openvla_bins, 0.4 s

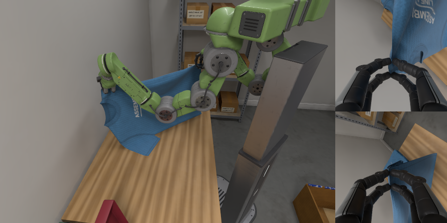R 203 -306 1214, -33 25 91, 37 92 -11, 0, tips 19 -9 144, 18 6 143, -18 7 144, -18 -8 144. L -316 -128 975, -33 24 91, 37 92 -11, 0, tips 18 9 144, 18 -6 143, -18 -7 144, -18 7 144. Base. Camera 868, 0 -81 -59

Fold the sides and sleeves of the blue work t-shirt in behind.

117 78 127 145 108 128 0 128 128 128 128 128 128 128 128 128 128 129 128 136 96 101 146 109 128 0 128 128 128 128 128 128 128 128 128 128 128 128 128 128 128
